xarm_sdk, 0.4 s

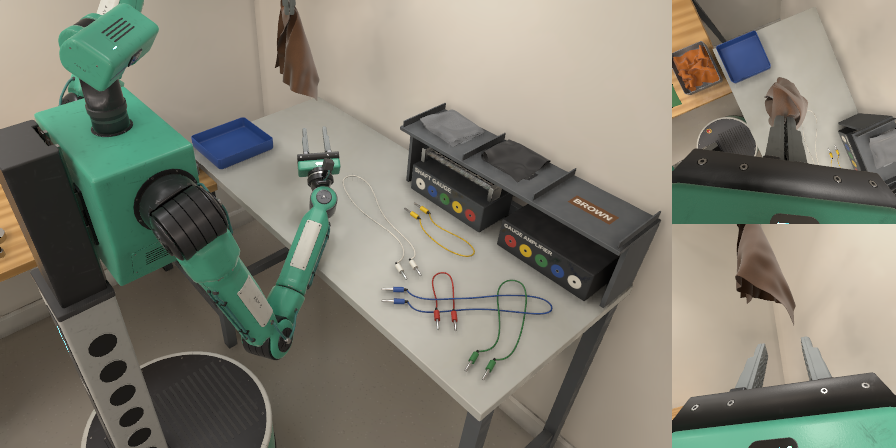R 583 34 1071, 45 74 50, 85 -52 0, 43. L 587 129 1381, 20 32 -92, 83 -56 -1, 2. Base. Camera -242 -1069 1891, 49 60 -64, 77 -63 0
right.set_servo_cartesian([583.5, 33.8, 1071.4, -0.1, -60.0, -121.4])
right.set_gripper_position(334)
left.set_servo_cartesian([586.9, 128.9, 1380.6, -179.4, -22.4, 55.8])
left.set_gripper_position(15)
base.move(0.0, 0.0, 0.0)

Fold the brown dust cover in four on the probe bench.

right.set_servo_cartesian([595.0, 53.6, 1064.4, -1.9, -53.0, -122.0])
left.set_servo_cartesian([587.4, 128.9, 1391.8, -179.5, -23.6, 57.7])
left.set_gripper_position(0)
base.move(0.0, 0.1, 0.0)
